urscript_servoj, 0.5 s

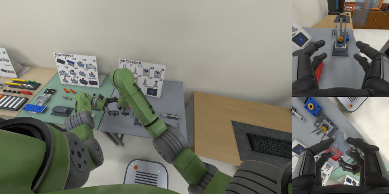R joints -48 4 75 40 105 165 17, 398 153 272, 0 1 -100, -71 71 0, 27, tips 19 -21 145, 18 22 146, -18 22 146, -18 -23 146. L joints 39 16 46 7 135 -165 42, 461 259 160, 0 -97 -26, -100 0 0, 72, tips 18 44 147, 18 -44 147, -18 -43 147, -18 44 146. Torso joints 808. Base. Camera 106 13 825, 58 8 -81, 14 -99 0
servoj([-0.8332, 0.0704, 1.3022, 0.7020, 1.8286, 2.8815, 0.3024]) # right
rq_move(200) # right
set_thumb([0.019, -0.021, 0.145]) # right
set_index([0.018, 0.022, 0.146]) # right
set_middle([-0.018, 0.022, 0.146]) # right
set_ring([-0.018, -0.023, 0.146]) # right
servoj([0.6727, 0.2766, 0.8103, 0.1272, 2.3480, -2.8818, 0.7263]) # left
rq_move(109) # left
set_thumb([0.018, 0.044, 0.147]) # left
set_index([0.018, -0.044, 0.147]) # left
set_middle([-0.018, -0.043, 0.147]) # left
set_ring([-0.018, 0.044, 0.146]) # left
set_torso([0.808])
set_base([0.000, 0.000, 0.0000])

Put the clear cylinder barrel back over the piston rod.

servoj([-0.6995, 0.0582, 1.4350, 0.5752, 1.8402, 2.8687, 0.1812]) # right
rq_move(230) # right
set_thumb([0.018, 0.004, 0.134]) # right
set_index([0.018, -0.015, 0.127]) # right
set_middle([-0.018, -0.014, 0.128]) # right
set_ring([-0.018, 0.014, 0.127]) # right
rq_move(110) # left
set_middle([-0.018, -0.044, 0.147]) # left
set_ring([-0.018, 0.044, 0.147]) # left
set_base([0.000, 0.000, 0.0002])
